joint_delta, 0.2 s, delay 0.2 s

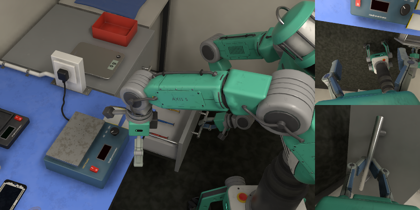R joints 51 41 29 110 -23 100 -110, 243 -414 72, 78 -30 -55, 51 -20 83, 4. L joints 144 -7 24 80 -9 -64 28, 540 83 582, 0 0 -100, 0 -100 0, 116. Torso joints 157. Base. Camera 548 721 1450, -5 -67 -74, -100 2 5

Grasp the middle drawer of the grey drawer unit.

R491497496508497517499496 L501500500502500501500500 B500500500
